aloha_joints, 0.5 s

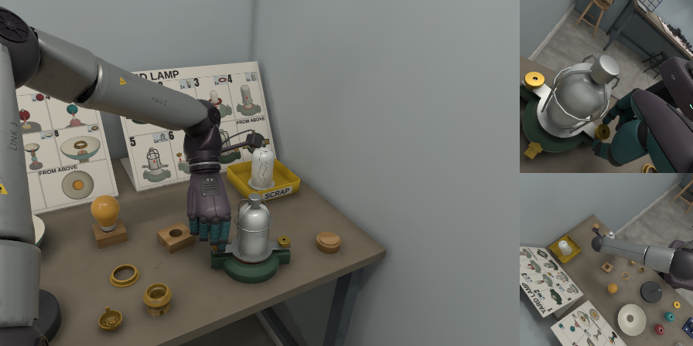R joints -47 56 -50 85 16 84 132, 487 48 63, 0 0 -100, -72 -69 0, 17, tips 16 25 125, 15 69 126, 6 45 70, -10 42 61, -22 41 56. Torso joints 587. Camera 6 -278 558, 77 39 -50, 48 -87 6
[-0.816, 0.973, -0.876, 1.487, 0.272, 1.464, 2.296, 0.17, 0.016, 0.025, 0.125, 0.015, 0.069, 0.126, 0.006, 0.045, 0.070, -0.010, 0.042, 0.061, -0.022, 0.041, 0.056, 0.587]

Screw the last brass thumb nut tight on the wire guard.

[-0.815, 0.973, -0.876, 1.488, 0.273, 1.464, 2.296, 0.00, 0.003, 0.038, 0.124, 0.029, 0.056, 0.124, 0.006, 0.045, 0.069, -0.010, 0.042, 0.061, -0.021, 0.041, 0.056, 0.587]
